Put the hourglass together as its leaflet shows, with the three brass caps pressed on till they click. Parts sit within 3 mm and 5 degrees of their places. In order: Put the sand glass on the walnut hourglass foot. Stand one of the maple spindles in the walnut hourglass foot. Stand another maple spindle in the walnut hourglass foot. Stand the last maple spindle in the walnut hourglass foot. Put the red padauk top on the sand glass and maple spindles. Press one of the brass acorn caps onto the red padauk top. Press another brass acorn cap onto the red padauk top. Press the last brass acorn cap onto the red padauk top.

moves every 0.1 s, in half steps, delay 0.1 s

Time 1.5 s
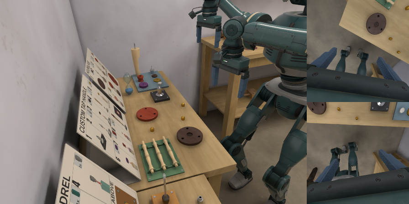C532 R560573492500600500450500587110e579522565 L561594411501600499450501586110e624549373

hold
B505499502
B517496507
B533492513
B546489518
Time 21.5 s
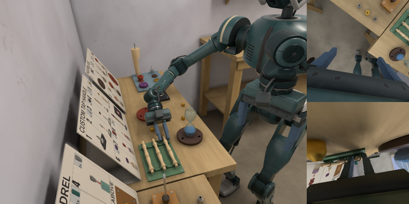C532 R499648412520553418597500524017e528610520 L563591345501600499443501582110e636552342

hold
hold
hold
hold
hold
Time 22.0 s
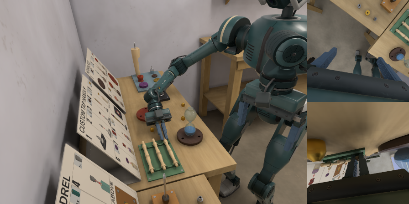C532 R500648412520553418597500524008e528610520 L563591345501600499443501582110e636552342

R500496500
R500488500
R502476499501500504500
R504466501501498512500
R512450499505494526500
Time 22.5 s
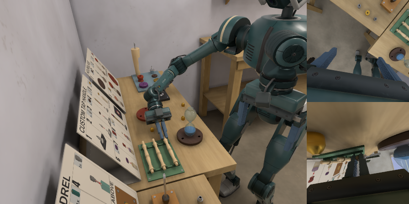C532 R500644412519554418597502524008e527608521 L563591345501600499443501582110e636552342

R519440495508490539500
R529432492514482554500
R533428493519476565500
R533426493522474569500
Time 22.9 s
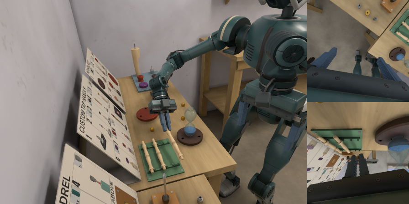C532 R504631411508565425589530535008e522598523 L563591345501600499443501582110e636552342

R535426493526472568500
R540432494531470564500
R543440497535468563500
R549450497539466560500
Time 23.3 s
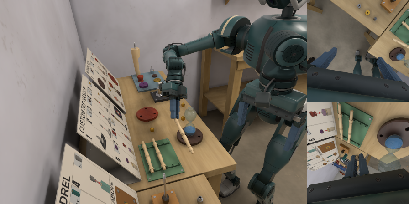C532 R513616410487579440556556561008e517586514 L563591345501600499443501582110e636552342

R554458500541464555500
R559468503545462552500
R560478507548462547500
R563486510551462545500
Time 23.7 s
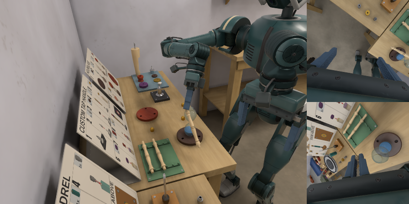C532 R524608410467586460513546588008e516573497 L563591345501600499443501582110e636552342

R560494515552464540500
R550500518548468533500e520448428
R536506518539474523500e522438449
R516510514526484512500e514454474
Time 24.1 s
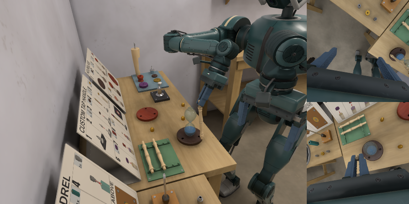C532 R536606413451585481481510598008e520561482 L563591345501600499443501582110e636552342

R503512510514492505500e508476490
R496510507e502484501
R495508503502500501500e501484504
R498502501500500500500
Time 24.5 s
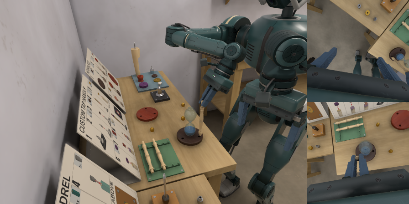C532 R537608415449585487475500597008e521556481 L563591345501600499443501582110e636552342

R500502500
hold
hold
hold
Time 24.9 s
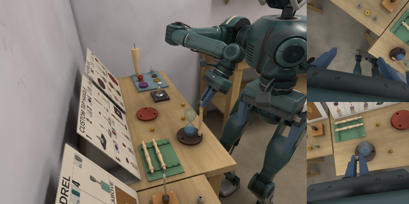C532 R537609415449585487475500597008e521556482 L563591345501600499443501582110e636552342

R498502501
R498506501
R498508501
R500508500
R500508500
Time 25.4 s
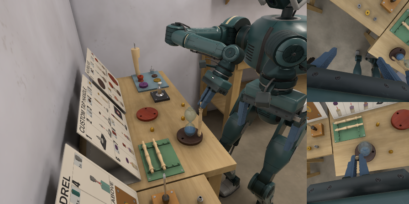C532 R536610415449585487475500597008e521557482 L563591345501600499443501582110e636552342

R500510500
R500510500
R502510499
R502508499
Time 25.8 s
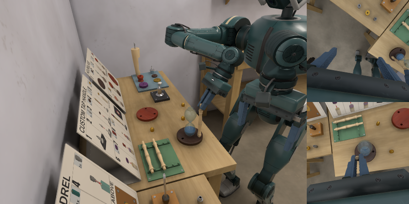C532 R536612415449585487475500597008e521558481 L563591345501600499443501582110e636552342

R500508500
hold
hold
R500502500500500500516
R500500500
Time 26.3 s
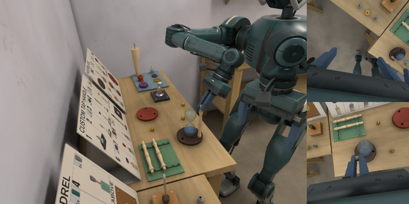C532 R536613415449585486475500597009e521558481 L563591345501600499443501582110e636552342

hold
hold
hold
hold
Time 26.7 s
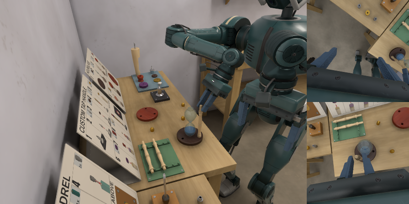C532 R537613415449585486475500597024e521558481 L563591345501600499443501582110e636552342

hold
hold
hold
R501494502
R501488502
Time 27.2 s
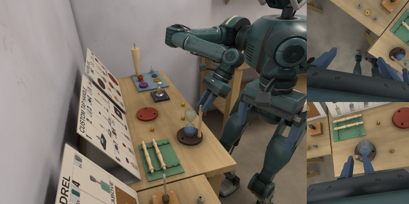C532 R536612415449585486475500597024e521558481 L563591345501600499443501582110e636552342

R500480500498502499500
R496472499493506496500
R482470494481512491500
R464474491471518483500
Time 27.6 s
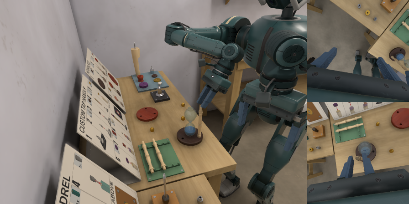C532 R534606414452586481481511598024e520557485 L563591345501600499443501582110e636552342

R447484489459528471500
R436496486452534465500
R432510485450536459500
R436522486451536455500
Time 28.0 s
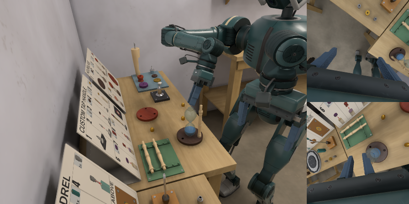C532 R521607412468586461513545589024e515565501 L563591345501600499443501582110e636552342

R441532487454536452500
R441538489457536447500
R444544490461534444500
R445550494464534441500
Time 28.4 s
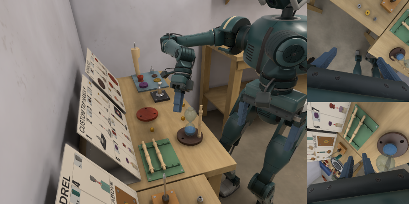C532 R509614410485581443549556566024e516578515 L563591345501600499443501582110e636552342

R447556495468530440500
R448560497471528437500
R448562499474528434500
R450562499478526433500
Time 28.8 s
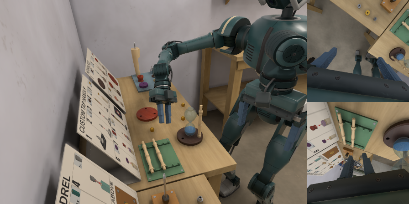C532 R498627410505568427584537540024e519590520 L563591345501600499443501582110e636552342

R454556500482520439500
R461548500486516446500
R471532499492510461500
R484520500496506476500
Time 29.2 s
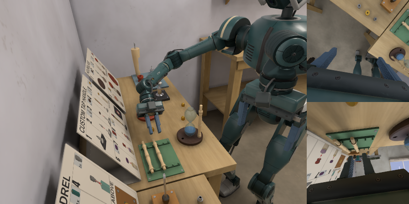C532 R489637410520555419596505526024e522600515 L563591345501600499443501582110e636552342

hold
R498504501499500496500
hold
hold
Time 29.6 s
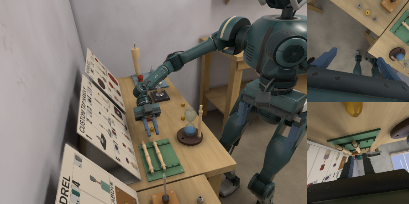C532 R488638410522552418597500526024e522601513 L563591345501600499443501582110e636552342

R500508500502502501500
R500518500
R500532500500502500500
R500540500
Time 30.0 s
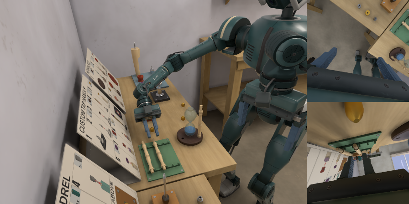C532 R489643410521553418597500524024e523603513 L563591345501600499443501582110e636552342

R500534500
R500524500
hold
R500504500
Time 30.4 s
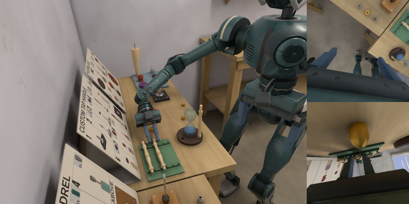C532 R488647410521553418597500524024e524605511 L563591345501600499443501582110e636552342

hold
R500500500500500500476
hold
hold
hold
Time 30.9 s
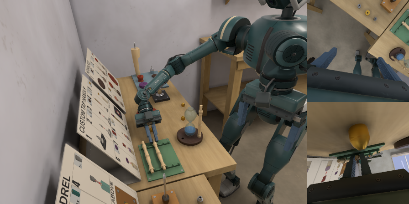C532 R488647410521553418597500524010e524605511 L563591345501600499443501582110e636552342

hold
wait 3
R500496500
R500490500
R501478504501500504500
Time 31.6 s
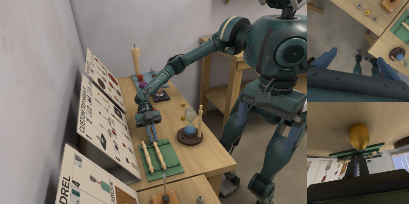C532 R488646410521553418597500524009e524605512 L563591345501600499443501582110e636552342

R504468509503500510500
R510454522506496521500
R515446535511492534500
R524440552519486549500
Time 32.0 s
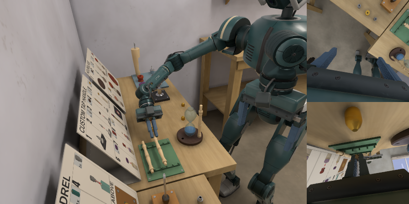C532 R490637414514560421595514527009e522598521 L563591345501600499443501582110e636552342

R529436565524482560500
R531434570529478565500
R531432570533476564500
R530434569539474560500e500438533
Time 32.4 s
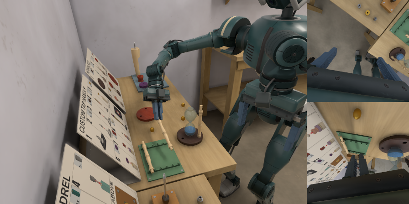C532 R496625427496575434579543544009e521583535 L563591345501600499443501582110e636552342

R532438566541472555500e499442521
R536442557545470552500
R542448543549470551500
R550458524551468546500
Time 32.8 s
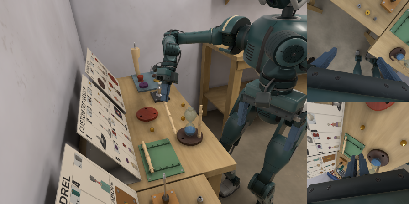C532 R505610440471587460543549576009e520573536 L563591345501600499443501582110e636552342

R554466511554468542500
R562478492557468537500
R568488474558470532500e480456362
R564502460550474526500e496446358
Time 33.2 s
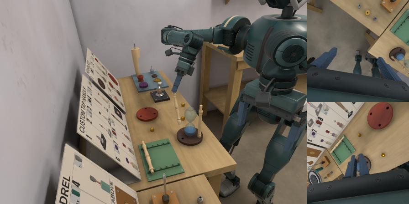C532 R518605439454588487512521597008e515565514 L563591345501600499443501582110e636552342

R554510455540480518500e510442373
R536514464525488510500e516450411
R518514475513494503500e513466449
R507512486e508478477
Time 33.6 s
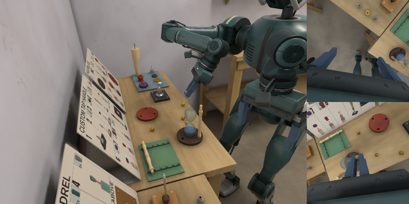C532 R526607431447585500501501600008e518554494 L563591345501600499443501582110e636552342

R502508493e506482490
R501504498500500500500
hold
hold
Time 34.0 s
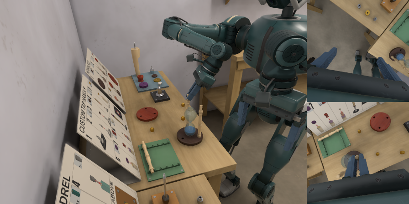C532 R527608430447585501501500600008e518552493 L563591345501600499443501582110e636552342

hold
R499502498
R499504496
R499508496
R501510498
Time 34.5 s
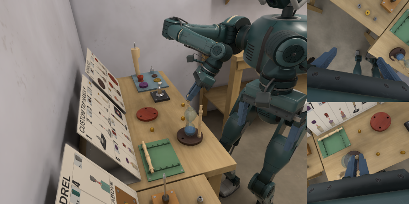C532 R527609429447585501501500600008e518552492 L563591345501600499443501582110e636552342

R502510499
R500510500
R500510500
R500510500
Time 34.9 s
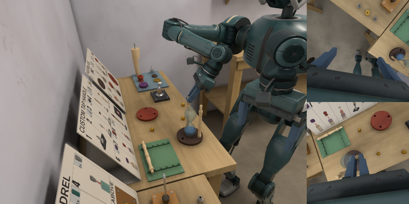C532 R527612429447585501501500600008e518554492 L563591345501600499443501582110e636552342

R500510500
R500508500
R500506500
hold
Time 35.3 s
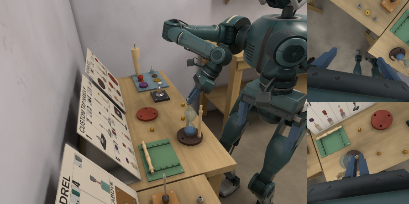C532 R527613429447585501501500600008e518554491 L563591345501600499443501582110e636552342

hold
R500504500500500500516
R500502500
R498500501
hold
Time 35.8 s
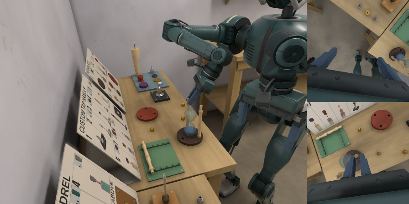C532 R527613429447585501501500600023e518554491 L563591345501600499443501582110e636552342

hold
hold
hold
hold
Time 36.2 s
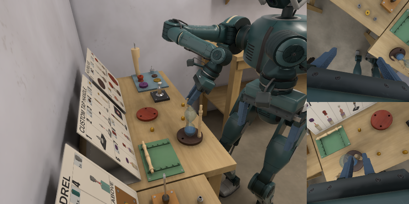C532 R527613429447585501501500600024e518554491 L563591345501600499443501582110e636552342

hold
hold
hold
hold
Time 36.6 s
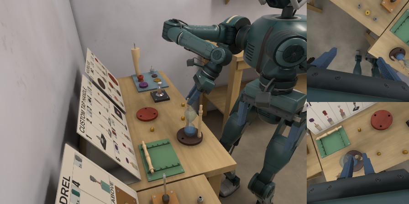C532 R527613429447585501501500600024e518554492 L563591345501600499443501582110e636552342

hold
hold
hold
R502496499
R502490499
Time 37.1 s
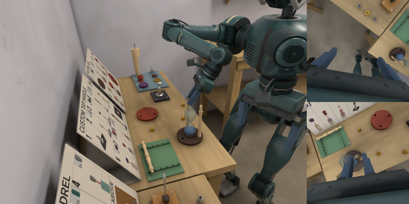C532 R527612429447585501501500600024e518554491 L563591345501600499443501582110e636552342

R500480500496502499500
R494478500491504496500
R477486498477510492500
R457500495465516484500
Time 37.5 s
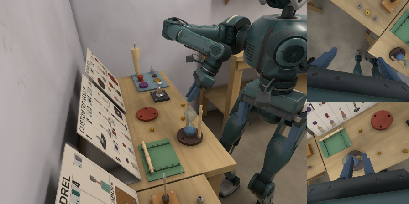C532 R525609429449586495505508600024e517553496 L563591345501600499443501582110e636552342

R438516492450522476500
R426530486442528470500
R425540481441532464500
R427542474441532458500
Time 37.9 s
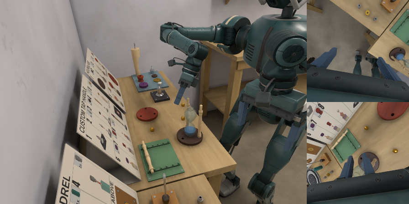C532 R508616426466588466534545583024e515564516 L563591345501600499443501582110e636552342

R431546466444530453500
R436546461447528450500
R439548458450528445500e507548519
R439548456454526442500e506552498
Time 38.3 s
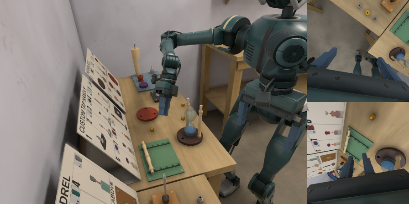C532 R494626418487578439568552552024e517576524 L563591345501600499443501582110e636552342

R436546455458524436500
R436544455462522435500
R444540459468518440500
R453536465474514447500
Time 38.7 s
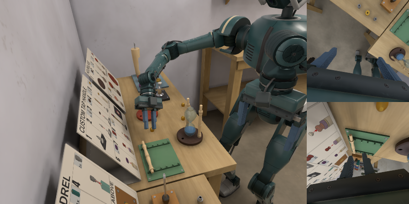C532 R482634411506563422590530531024e518590516 L563591345501600499443501582110e636552342

R468526473482508461500
R481516482490504476500
R492506492495502489500
hold
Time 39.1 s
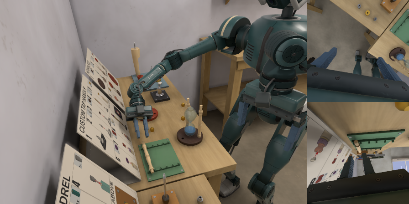C532 R477637407514552416596514525024e520596507 L563591345501600499443501582110e636552342

hold
hold
R500508500
R500520500500502500500
R500534500
